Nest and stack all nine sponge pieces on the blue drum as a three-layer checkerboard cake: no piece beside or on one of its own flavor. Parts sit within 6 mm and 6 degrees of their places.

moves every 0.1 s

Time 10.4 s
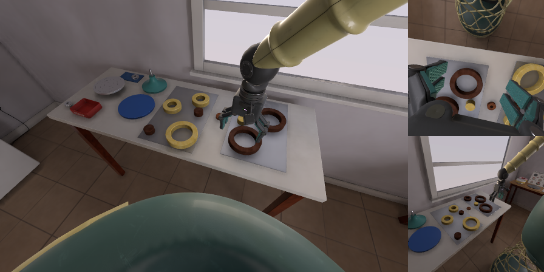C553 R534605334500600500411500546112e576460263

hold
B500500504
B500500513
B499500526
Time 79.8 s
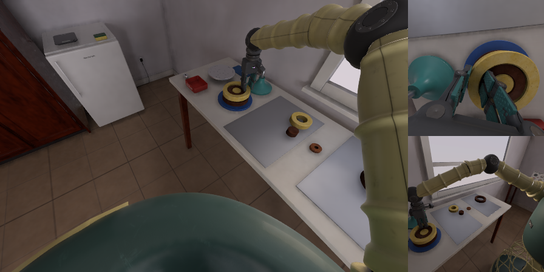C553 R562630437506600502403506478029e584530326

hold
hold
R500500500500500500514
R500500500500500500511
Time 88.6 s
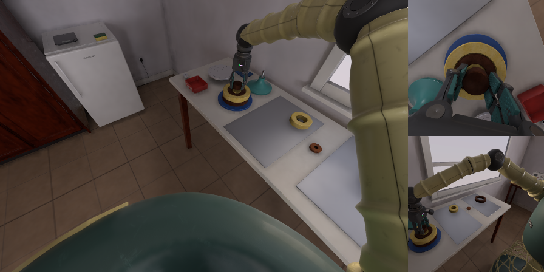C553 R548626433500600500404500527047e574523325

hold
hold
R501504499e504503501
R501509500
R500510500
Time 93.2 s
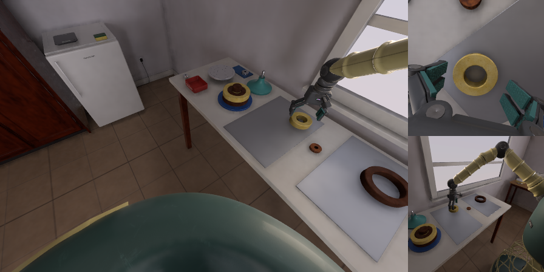C553 R625639387500600500404500527112e628509291

R499506500
R500513499
R500518499
R500518500
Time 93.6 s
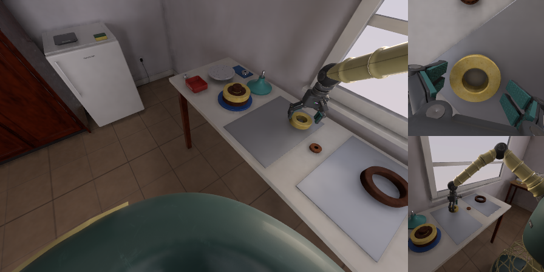C553 R625644387500600500404500527112e628511292

R500514500
R500509500
R500505500
hold
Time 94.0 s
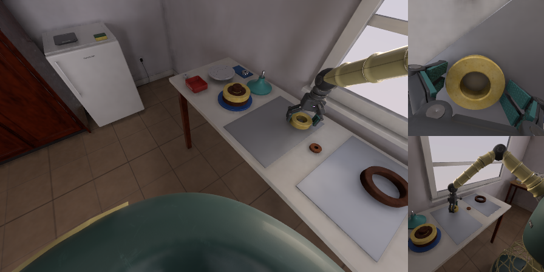C553 R625648387500600500404500527112e628514294

R500501500
hold
hold
hold
R500499500500500500460
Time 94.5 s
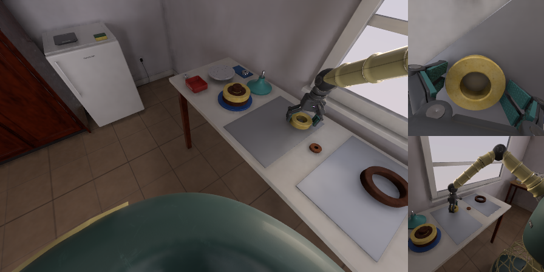C553 R625648387500600500404500527112e628514294

R500499500500500500460
R500500500500500500460
R499500500500500500460
R499501500500500500490
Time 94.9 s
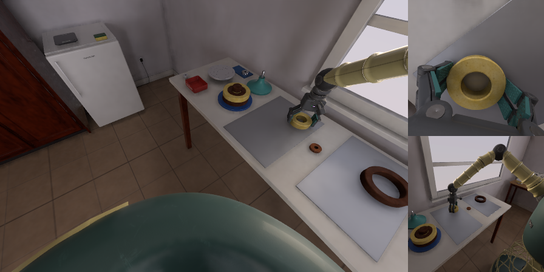C553 R625648387500600500404500527098e628514294

R500501500500500500490
R500497500500500500490
R500491500e503497495
R500483500
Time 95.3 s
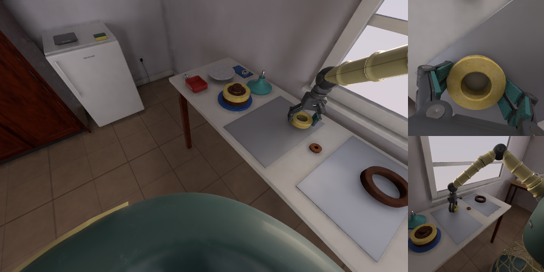C553 R625646387500600500404500527098e628513294

R500478500
R499479500
R499485500
R500491500
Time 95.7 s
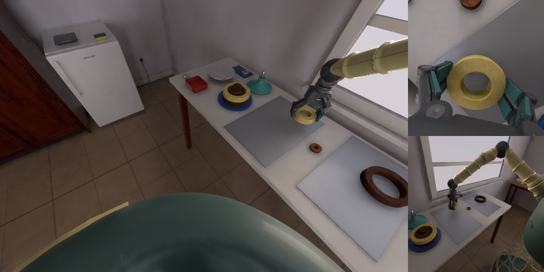C553 R625638387500600500404500527098e628509291

hold
hold
hold
hold
R499490500
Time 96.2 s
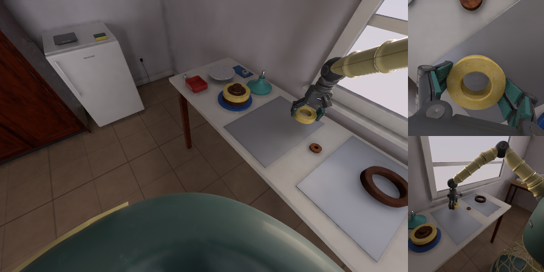C553 R625638387500600500404500527098e628508290

R496478502
R489467505
R482462510e490485496
R472463517e485488503
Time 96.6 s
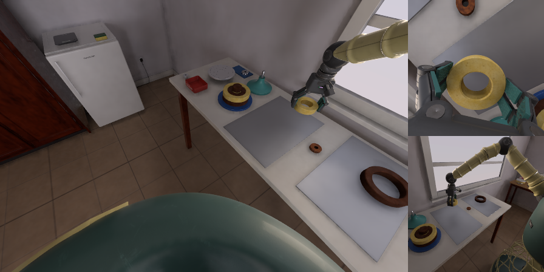C552 R620623390500600501404500528098e625503288

R464468523
R458477526
R455483527
R455490527e473504521
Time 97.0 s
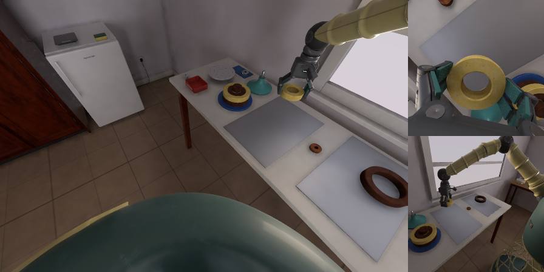C553 R601614402500600500404500527098e613500295

R455493527e474507522
R455497526e473508523
R454499526
R452502527
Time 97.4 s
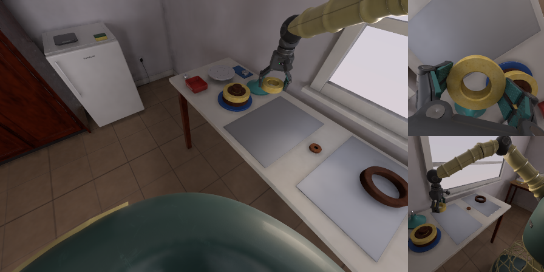C553 R581613413500600500404500527098e601503305

R452503528
R452504528
R454505526e471520522
R458506525
